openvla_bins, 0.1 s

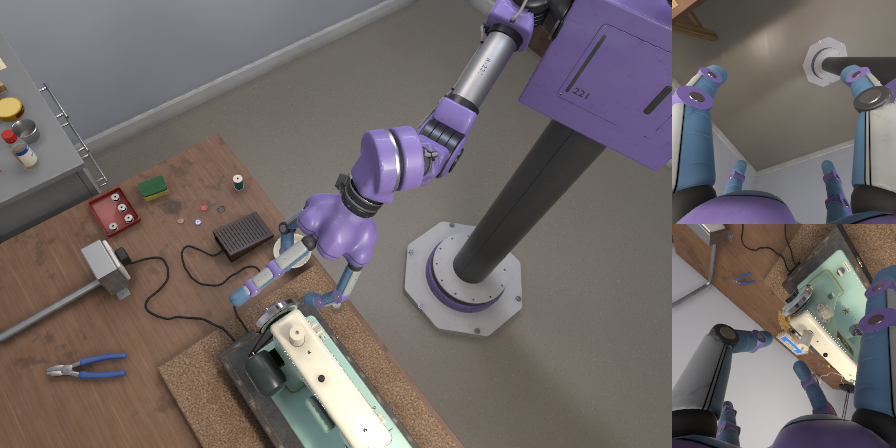R -61 93 814, -51 68 53, 61 72 -33, 50, tips 0 -36 178, 140 0 163, 0 34 178, -141 0 162. L 768 33 744, -7 47 88, -83 -51 21, 195, tips 0 110 179, 110 0 179, 0 -110 179, -110 0 179. Camera 1174, 7 -47 -88

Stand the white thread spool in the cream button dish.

128 129 128 128 128 128 69 128 129 127 128 128 128 128 127 127 128 128 128 128 128 128 128 128 128 255 128 128 128 128 128 128 128 128 128 128 128 128
